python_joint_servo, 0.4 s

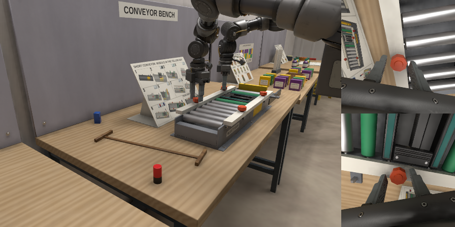R joints 100 17 -115 70 -72 16 113, 627 -206 941, 0 0 -100, -50 86 0, 46. L joints 106 3 -127 77 -58 24 -120, 596 92 942, 0 0 -100, -97 26 0, 46. Torso joints 749. Base. Camera 6 923 1214, 63 -70 -33, -74 -67 1
right.servo_j([1.741, 0.288, -2.009, 1.214, -1.259, 0.288, 1.980])
right.gripper.move(0.046)
left.servo_j([1.855, 0.049, -2.220, 1.338, -1.009, 0.417, -2.091])
left.gripper.move(0.046)
torso.move(0.749)
base.move(0.000, 0.000, 0.000)

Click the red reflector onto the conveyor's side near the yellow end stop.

right.servo_j([1.867, 0.346, -2.074, 1.384, -1.228, 0.347, 1.833])
left.servo_j([1.929, 0.177, -2.201, 1.511, -1.028, 0.385, -2.070])
left.gripper.move(0.043)
